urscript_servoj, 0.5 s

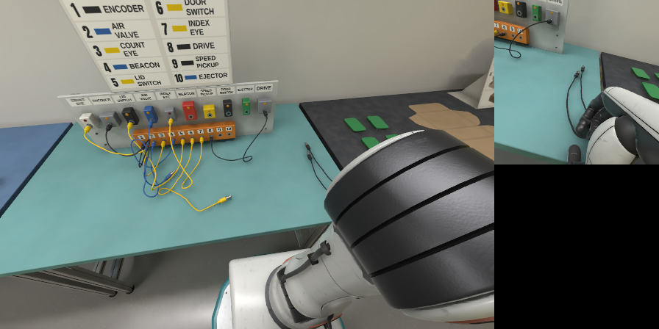R joints 80 -9 135 21 83 -113, 264 -232 848, 4 38 -93, 99 -11 0, 10, tips 24 44 154, 25 89 157, 9 62 105, -14 57 94, -31 55 84. Torso joints 346. Base. Head -8 49. Camera 17 145 1410, 65 -9 -75, -14 -99 0
servoj([1.3969, -0.1554, 2.3569, 0.3632, 1.4559, -1.9639])
rq_move(236)
set_thumb([0.024, 0.044, 0.154])
set_index([0.025, 0.089, 0.157])
set_middle([0.009, 0.062, 0.105])
set_ring([-0.014, 0.057, 0.094])
set_little([-0.031, 0.055, 0.084])
set_torso([0.346])
set_base([0.000, 0.000, 0.0000])
set_head([-0.1355, 0.8489])

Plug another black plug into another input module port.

servoj([1.2917, -0.2405, 2.3204, 0.3561, 1.3895, -1.6357])
set_thumb([0.023, 0.044, 0.155])
set_index([0.024, 0.089, 0.157])
set_little([-0.030, 0.056, 0.084])
set_head([-0.1330, 0.8487])
